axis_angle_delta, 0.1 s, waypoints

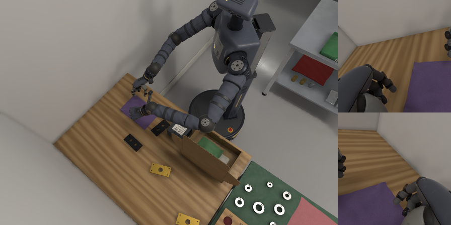R 635 88 102, 11 35 -93, 99 -13 6, 34, tips 15 13 124, 15 81 126, 7 44 74, -10 41 66, -21 39 60. L 661 226 100, 4 -18 -98, -98 20 -7, 33, tips 15 -14 124, 15 -80 126, 7 -43 74, -10 -40 66, -21 -39 60. Base. Camera 493 890 1386, -2 -45 -89, -99 15 -5

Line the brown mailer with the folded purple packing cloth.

right position: -0.6 0.9 -0.4; rotation: 0.19 0.11 -0.98 7.0; gripper: 3.3; thumb: 0.0 0.0 0.0; index: 0.0 0.0 0.0; middle: 0.0 0.0 0.0; ring: 0.0 0.0 0.0; little: 0.1 0.0 -0.1
left position: 0.6 -0.9 -0.4; rotation: -0.07 0.13 -0.99 7.2; gripper: 3.3; thumb: 0.0 0.1 0.0; index: 0.0 0.0 0.0; middle: 0.0 0.0 0.0; ring: 0.0 0.0 0.0; little: 0.1 0.0 -0.1
base: 0.0 0.0 0.0
